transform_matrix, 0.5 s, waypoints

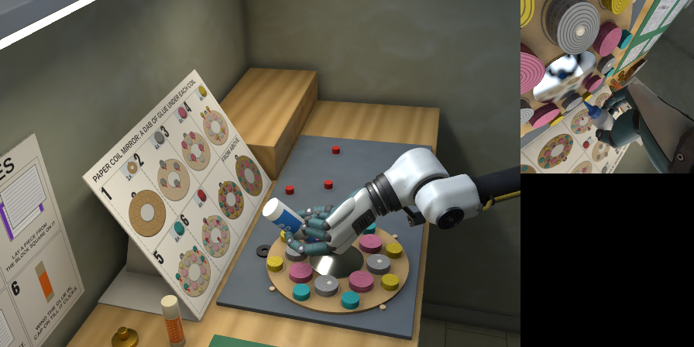R 436 -371 94, 80 -56 -21, 46 80 -39, 29, tips 15 21 125, 23 65 126, 6 65 125, -10 43 56, -22 42 51. Base. Camera 553 383 684, -7 -85 -53, -99 12 -7
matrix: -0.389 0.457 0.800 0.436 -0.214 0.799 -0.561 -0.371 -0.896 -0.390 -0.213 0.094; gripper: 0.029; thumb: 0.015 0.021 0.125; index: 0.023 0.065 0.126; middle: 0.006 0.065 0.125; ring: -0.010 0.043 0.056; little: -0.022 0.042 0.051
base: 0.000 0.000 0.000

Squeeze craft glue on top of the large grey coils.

matrix: -0.378 0.446 0.811 0.478 -0.218 0.808 -0.547 -0.390 -0.900 -0.384 -0.208 0.079; gripper: 0.015; thumb: 0.016 0.043 0.120; index: 0.022 0.056 0.123; middle: 0.005 0.052 0.119; ring: -0.010 0.042 0.056
